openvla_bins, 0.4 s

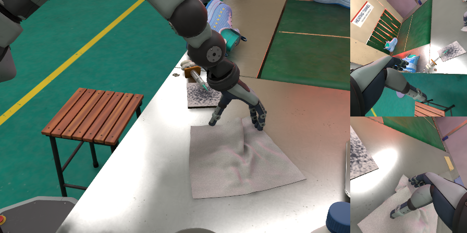R 129 11 870, -12 82 55, 97 -1 23, 81, tips 13 -10 103, 18 89 104, 3 90 105, -11 90 102. L -94 -295 946, 4 81 58, -90 28 -32, 81, tips 13 10 103, 18 -89 104, 3 -89 105, -11 -90 102. Camera 543, -5 -81 -58

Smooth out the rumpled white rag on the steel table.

133 122 137 128 123 124 255 128 128 128 128 128 128 129 129 129 128 128 128 128 128 128 128 128 128 255 128 128 128 128 128 128 128 128 128 128 128 128
